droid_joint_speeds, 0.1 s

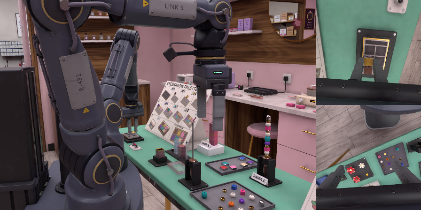R joints -36 -5 -15 105 -20 87 24, 323 -205 293, 0 0 -100, 0 100 0, 110. L joints 43 24 -40 96 15 46 23, 175 622 39, 0 0 -100, -94 -34 0, 21. Torso joints 530. Base. Camera 134 -828 451, 12 97 -19, 99 -12 -2

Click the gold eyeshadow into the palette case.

[0.00, 0.00, 0.00, 0.00, 0.00, 0.00, 0.00, 0.00, -0.01, 0.02, 0.01, 0.03, 0.01, -0.04, 0.01, 0.85, 0.000, 0.000, 0.000, 0.00]
